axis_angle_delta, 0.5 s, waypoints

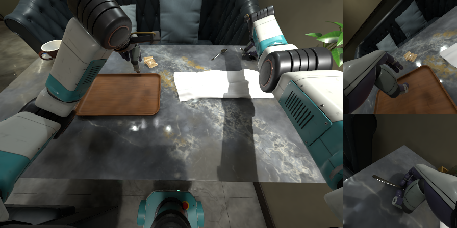R 789 -418 -3, 21 11 -97, 18 -98 -7, 1, tips 18 33 104, 19 62 104, 7 36 85, -9 31 75, -18 32 67. L 540 130 116, 14 2 -99, -98 -17 -14, 40, tips 15 -20 122, 24 -75 123, 6 -75 123, -9 -31 78, -18 -33 71. Camera 165 1 373, 53 1 -85, 2 -100 0

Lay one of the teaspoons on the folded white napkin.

right position: -0.1 0.0 0.2; gripper: 0.1; thumb: 0.0 0.0 0.0; index: 0.0 0.0 0.0; middle: 0.0 0.0 0.2; ring: 0.0 0.0 0.2; little: 0.0 0.0 0.4
left position: 0.0 0.0 0.0; gripper: 4.1; thumb: 0.0 0.0 0.0; index: 0.0 0.0 0.0; middle: 0.0 0.0 0.0; ring: 0.0 0.0 0.0; little: 0.1 0.0 0.1
